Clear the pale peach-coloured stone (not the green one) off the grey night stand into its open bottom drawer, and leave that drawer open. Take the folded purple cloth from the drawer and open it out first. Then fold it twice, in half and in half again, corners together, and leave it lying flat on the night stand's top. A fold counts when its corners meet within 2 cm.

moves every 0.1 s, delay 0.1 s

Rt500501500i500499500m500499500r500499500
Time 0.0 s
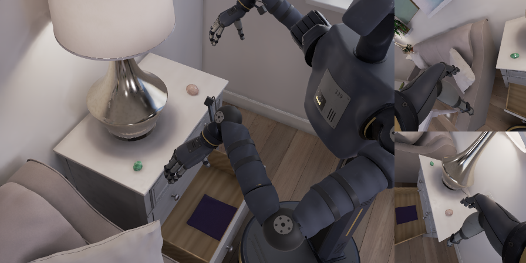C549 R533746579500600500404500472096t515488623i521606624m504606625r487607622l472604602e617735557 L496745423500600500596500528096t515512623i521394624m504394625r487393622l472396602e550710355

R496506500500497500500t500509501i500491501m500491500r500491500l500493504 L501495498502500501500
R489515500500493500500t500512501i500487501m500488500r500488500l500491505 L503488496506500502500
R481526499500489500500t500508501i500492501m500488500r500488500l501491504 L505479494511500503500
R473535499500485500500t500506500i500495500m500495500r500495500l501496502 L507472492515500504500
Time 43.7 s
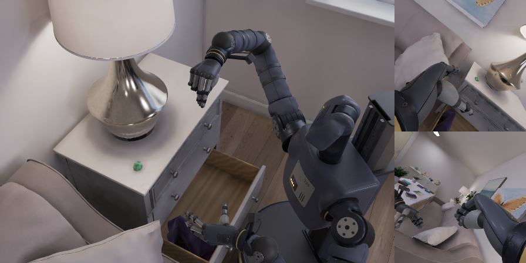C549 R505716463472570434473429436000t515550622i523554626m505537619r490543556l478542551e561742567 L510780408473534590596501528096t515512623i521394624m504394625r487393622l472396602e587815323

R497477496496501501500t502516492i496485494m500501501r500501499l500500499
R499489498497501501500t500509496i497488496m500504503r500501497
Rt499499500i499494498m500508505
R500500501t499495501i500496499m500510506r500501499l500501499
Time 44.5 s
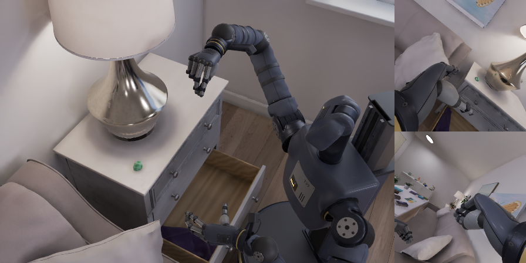C549 R504704461469564430473424441000t517548622i525554627m505541620r490542558l478541553e558738564 L510780408473534590596501528096t515512623i521394624m504394625r487393622l472396602e587815323

L500499500
R500495500e500495500 L500495500e500494500
R500487500e500487500 L500487500e500486500
R501480500e500480499 L500479500e499480500
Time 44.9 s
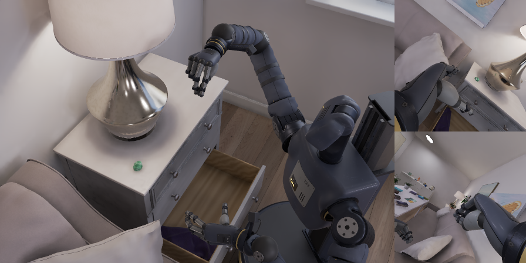C549 R504704461469564430473424441000t516547622i525553626m504544623r490541560l479540555e558737564 L510779408473534590596501528096t515512623i521394624m504394625r487393622l472396602e587814323

R501475500t498499500e500477498 L500475500e497477500
R500477500e500478499 L500477500e498479500
R500480500e500480500 L500480500e500480500
R500480500e500480500 L500481500e500481500
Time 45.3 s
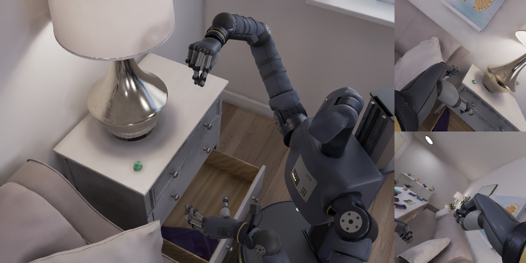C549 R504694461469564430473424441000t516547622i525553626m504544623r490541560l479540555e558728563 L510769408473534590596501528096t515512623i521394624m504394625r487393622l472396602e586805323

R500483500e500482501 L500484500e502482500
R500491500e500488503 L501491500e504488500
hold
hold
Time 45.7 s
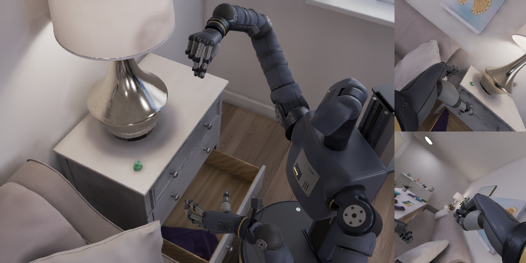C549 R504687461469565430473424441000t516547622i525553626m504544623r490541560l479540555e558721564 L510762408473534590596501528096t515512623i521394624m504394625r487393622l472396602e587797323

Rt499498500
Rm499506503
Ri500498500
hold
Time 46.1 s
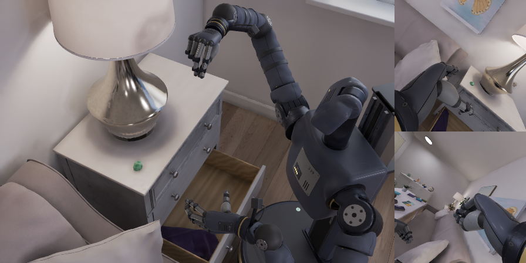C549 R504687461469564430473424441000t516546622i525553626m504545623r490541560l479540555e558721564 L510762408473534590596501528096t515512623i521394624m504394625r487393622l472396602e587797323

Rt499499500 Li501500500r500513501l500503502
Li502500500m501500500r500540494l502524507
Rm500501500 Li502500500m502500500r502560468l506556494
Lr503550451l507560465
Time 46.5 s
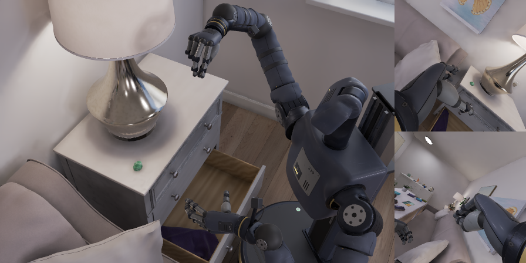C549 R504687461469564430473424441000t515544622i525551626m504549625r490541560l479540555e558721564 L510762408473534590596501528096t515512623i522395624m505394625r487424619l473412609e587797323

Lr503523455l504536454
Ll501508468
Ll500499486
Lr500500497
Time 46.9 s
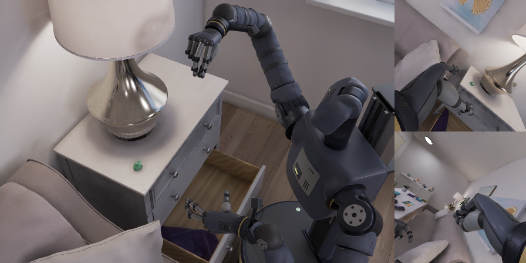C549 R504687461469564430473424441000t515544622i525551626m504549625r490541560l479540555e558721564 L510762408473534590596501528096t515512623i523394624m506394625r490460568l478461564e587797323

Rt500501500
Re506496499
Re509493499
R501506501501500500500t500498500i501504501m500502500r500500501
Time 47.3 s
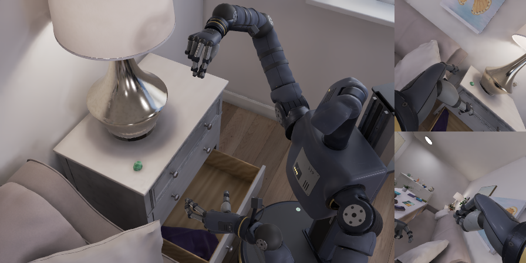C549 R504687461469564430473424441000t515545622i525551626m504549625r490541560l479540555e559720564 L510762408473534590596501528096t515512623i523394624m506394625r490460566l478461560e587797323

R502518502503500499500t500484502i502514502m500514502r500500502l500500502
R502531505505499498500t500470502i502526502m499526503
R503542508507499497500t500469501i500528501m500529501r500500502e504516512
R503549509509499497500i500520499m502520499r500500502l500500502
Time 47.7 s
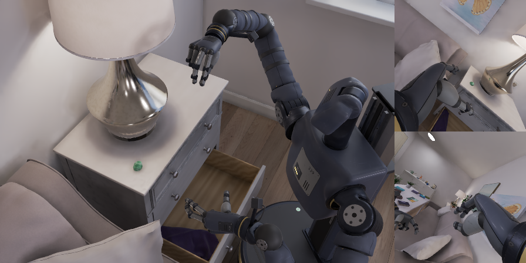C549 R505697462471569434472427437030t515524624i527568629m503568627r490541562l478540557e561722566 L510762408473534590596501528096t515512623i523394624m506394625r490460566l478461560e587797323

R504551508509499497500i498513498
R504552508509499496500i498504498r500500502
R504552508509499496500l501500501
R504552508509500496500r500500502
